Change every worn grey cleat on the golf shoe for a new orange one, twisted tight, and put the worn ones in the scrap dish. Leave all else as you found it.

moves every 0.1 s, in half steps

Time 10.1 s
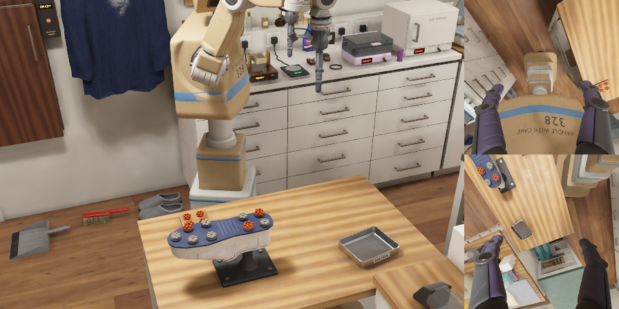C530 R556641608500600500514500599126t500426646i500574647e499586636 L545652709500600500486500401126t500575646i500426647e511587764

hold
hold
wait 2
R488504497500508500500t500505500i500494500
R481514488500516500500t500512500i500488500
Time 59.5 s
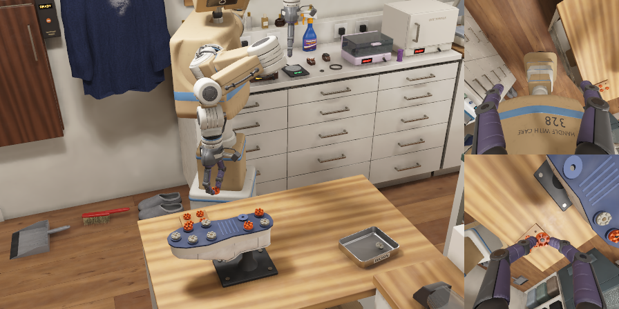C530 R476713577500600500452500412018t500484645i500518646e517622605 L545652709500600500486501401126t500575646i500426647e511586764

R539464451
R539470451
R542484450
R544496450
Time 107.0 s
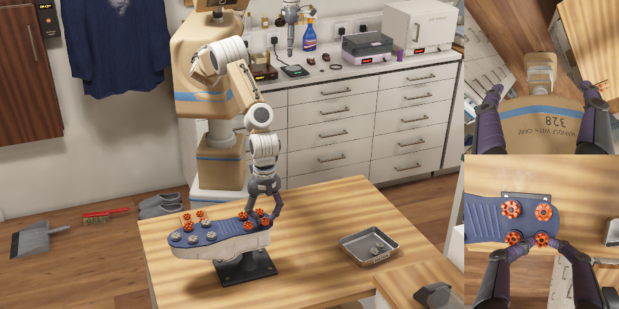C530 R512721545500600499596501528018t500483646i500517646e489617592 L545652709500600500486500401126t500575646i500426647e511586765

R496498505501534498500
R496498505500530500500
R496500505500520500500
R496500505500514500500
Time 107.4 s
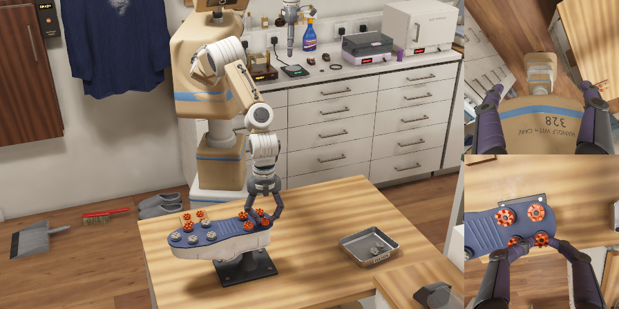C530 R512721544500600499600500507018t500483646i500517646e488617592 L545652709500600500486500401126t500575646i500426647e511586765

R497496503500494500500
hold
hold
hold
hold
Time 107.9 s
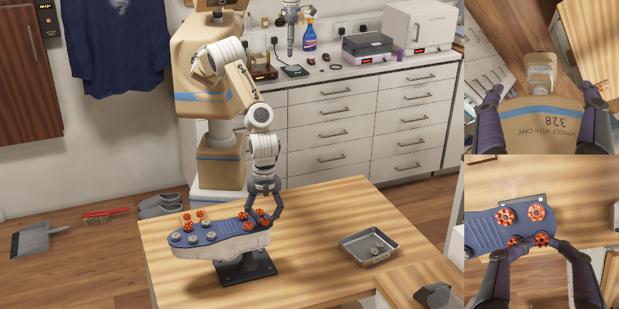C530 R512721544500600499600500509018t500483646i500517646e488617592 L545652709500600500486500401126t500575646i500426647e511586765

R497496503500506500500t500524489i500466482
R497496503500514500500t500525487i500465480
R497496503500518500500i500464480e506504500
R497496503498518499500t500525487
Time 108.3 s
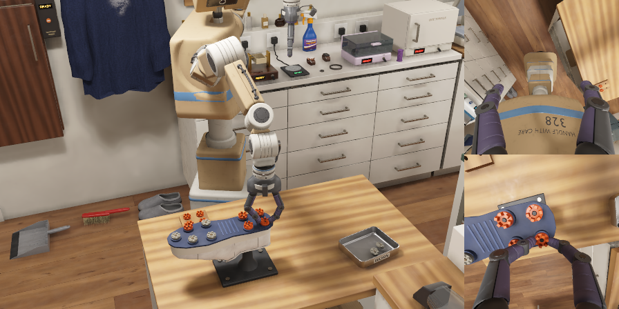C530 R512721544500600500600500500017t500483645i500517646e488617592 L545652709500600500486501401126t500575646i500426647e511586765

R499496504498518499500
R499496504500518500500e506506500
R499496504500518500500
R499496504500516500500
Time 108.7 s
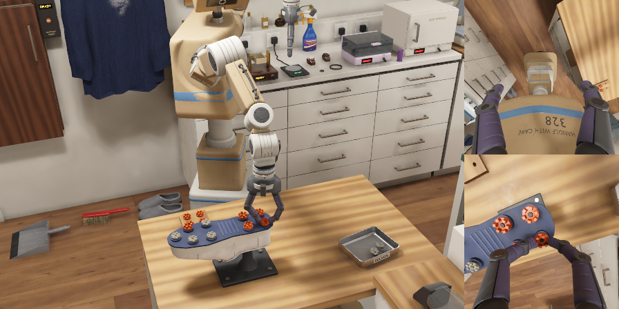C530 R512721544499600499599500486017t500483645i500517646e489617592 L545652709500600500486500401126t500575646i500426647e511586765

R499496504501510498500
hold
hold
hold
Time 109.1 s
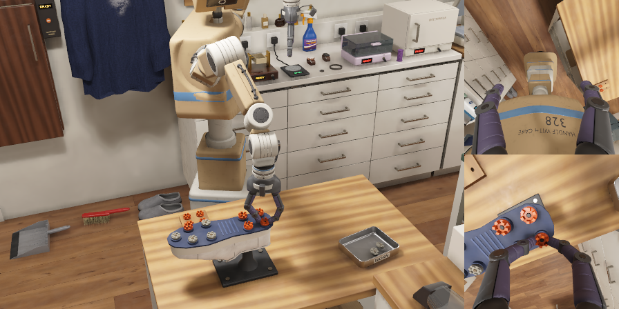C530 R511721544500600500598500482017t500483645i500517646e488617592 L545652709500600500486500401126t500575646i500426647e511586765

Rt500519491i500472486e514504502
Rt500507498i500490497
Rt500499500i500501500
Rt500497500i500503500
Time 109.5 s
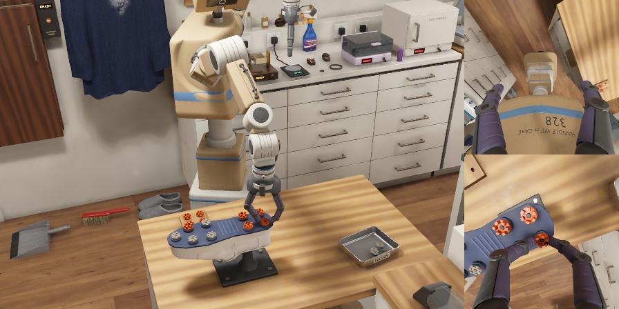C530 R512721545500600500598500482020t500482646i500518646e489617592 L545652709500600500486500401126t500575646i500426647e511586765

Rt500496500i500504500
hold
hold
Rt500498500
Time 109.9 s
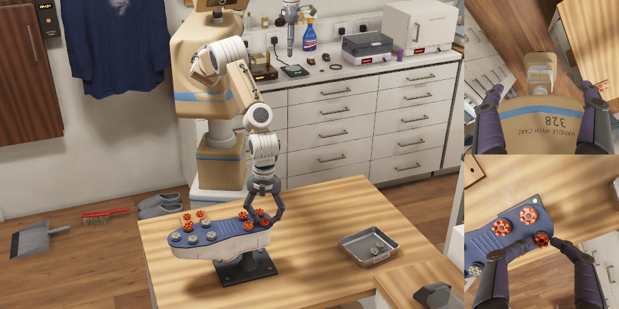C530 R512721545500600500598500482027t500478646i500522646e489617592 L545652709500600500486500401126t500575646i500426647e511586765

R497492503t500496500i500504500
R497484503t500496500
R495474503e510488509
R493466502
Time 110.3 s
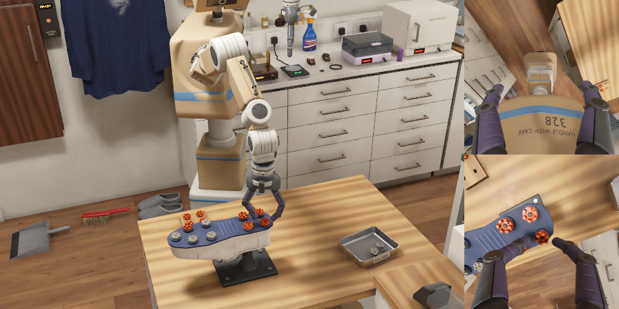C530 R511717545500600500598500482035t500474646i500526646e490615594 L545652709500600500486501401126t500575646i500426647e511586765

R484468504e505484512
R474478503500504500500
R463488504500508500500e499492504
R457494504500510500500
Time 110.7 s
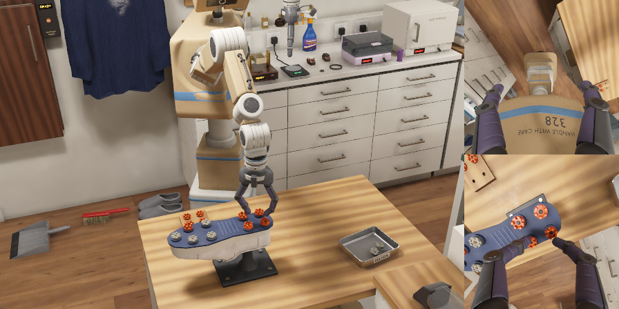C530 R505714545500600499598500478035t500474646i500526646e490611596 L545652709500600500486500401126t500575646i500426647e511586765

R455496504500510500500
R457496504500510500500
R457496504500510500500
R455496504500510500500e494500498
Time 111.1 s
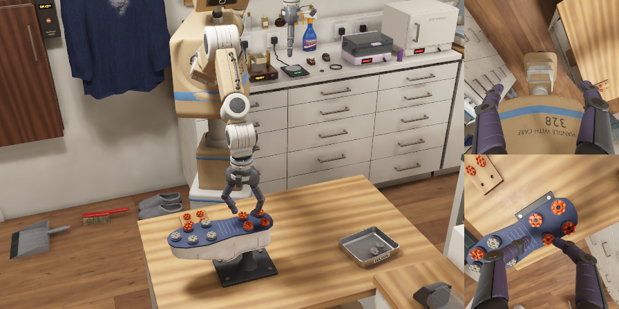C530 R496714545501600499596499471035t500474646i500526646e485609596 L545652709500600500486500401126t500575646i500426647e511586765

R455496504499510502500
R457496504499508502500
R455498504500508500500e493504496
R453498503500510500500
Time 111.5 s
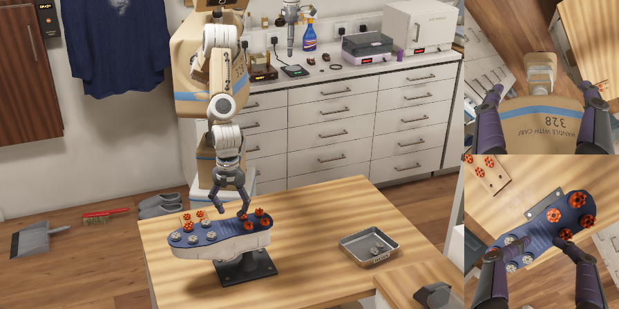C530 R486714545500600499593500464035t500474646i500526646e484608596 L545652709500600500486500401126t500575646i500426647e511586765

R455496504500510500500e499506496
R457496506500510500500
R455496506500508500500e500508494
R455496504500508500500
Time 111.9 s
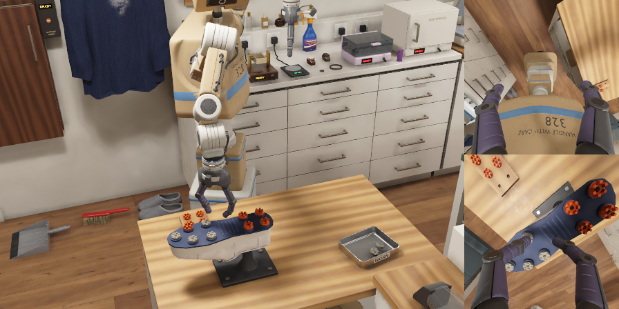C530 R477714546500600499591500458035t500474646i500526646e484608596 L545652709500600500486500401126t500575646i500426647e511586765

R458498502500510500500e498514491
R463504504500510500500
R470512504
R482522503500502500500
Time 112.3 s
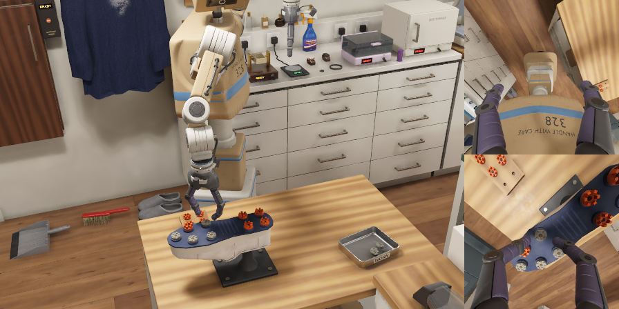C530 R470716546500600499588500453035t500474646i500526646e482610594 L545652709500600500486500401126t500575646i500426647e511586765

R491526502
R497524503
R499514504
hold
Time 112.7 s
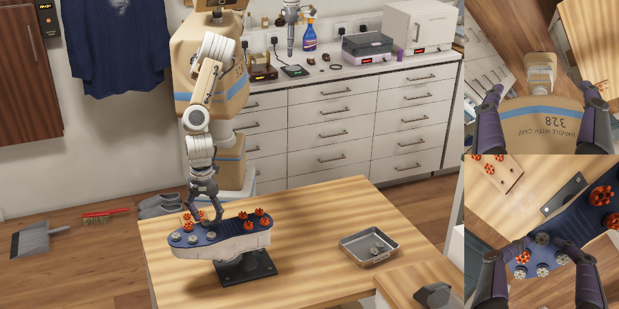C530 R469721546500600500588500453035t500474646i500526646e482614592 L545652709500600500486500401126t500575646i500426647e511586765

hold
hold
R499500502500502500500t500505500i500496500
R499502502
R499502504t500505500
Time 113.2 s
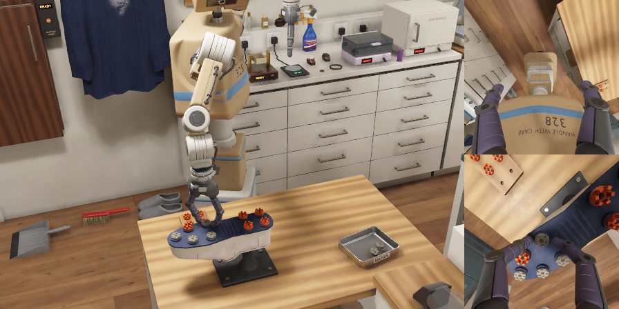C530 R470722546500600500588500452029t500477646i500523646e482614592 L545652709500600500486500401126t500575646i500426647e511586765

R499500504t500505500i500496500
Rt500505500i500496500
Rt500499500
Rt500501500i500500501
R499498502t500506498i500492498
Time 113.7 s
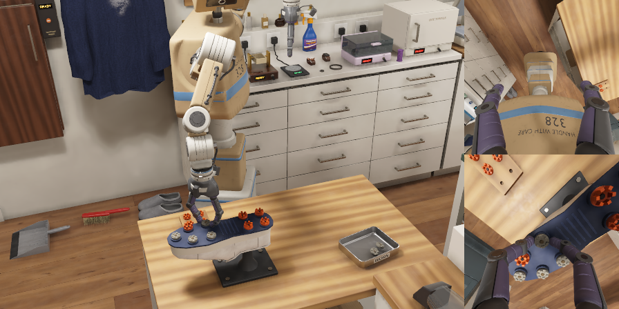C530 R470722546499600500588500452022t500481646i500520646e482614592 L545652709500600500486500401126t500575646i500426647e511586765

Ri500493498
Rt500507498i500492497
Rt500507498
Ri500493498
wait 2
R499498502500494500500
R499498502500484500500
R499498504500480500500
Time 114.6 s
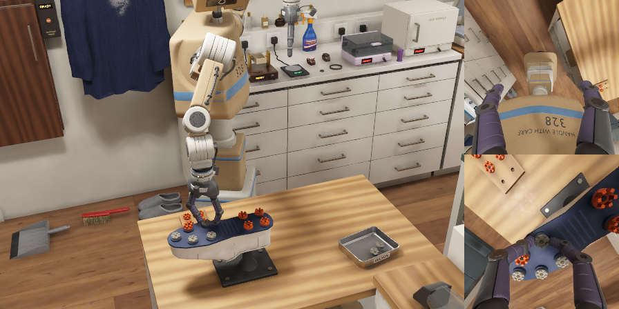C530 R470722546499600500590500457021t500481646i500519646e482615592 L545652709500600500486500401126t500575646i500426647e511586765

R499498502501478498500
R499498502500474500500
R499498502500472500500t500508497i500492497
R499498502500470500500i500491497
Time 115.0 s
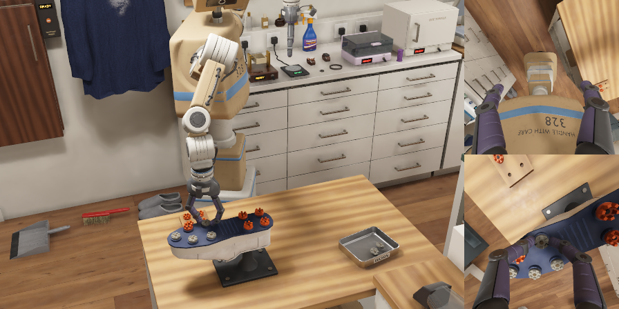C530 R470722546499600500597501474020t500481646i500519646e484616591 L545652709500600500486500401126t500575646i500426647e511586764

R498498499500470500500t500509497i500489497
R498496499498482499500t500510497i500488496
hold
Rt500512496i500486495
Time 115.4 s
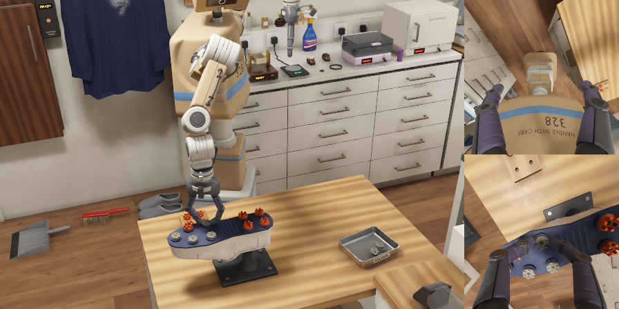C530 R470722546499600500599501487019t500482646i500518646e485616591 L545652709500600500486500401126t500575646i500426647e511586764

Ri500485494
Rt500510497i500488496
Rt500503499i500496499
R499494498t500499500i500501500
Rt500497500i500503500
R498494499t500497500i500503500
R498494501
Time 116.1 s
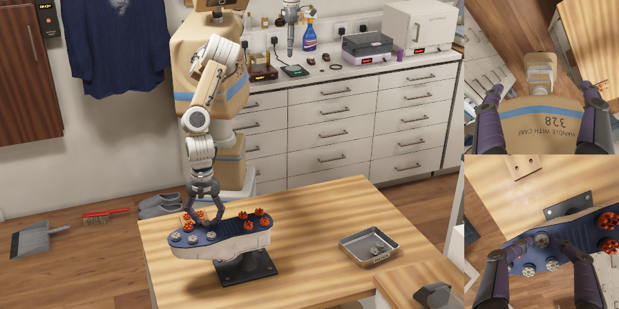C530 R470722546500600500599500488026t500478646i500521646e485616591 L545652709500600501486501401126t500575646i500426647e511586764

Rt500498500i500501500
hold
Ri500501500
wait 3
Rt500506499i500496500
hold
Rt500505500i500496500
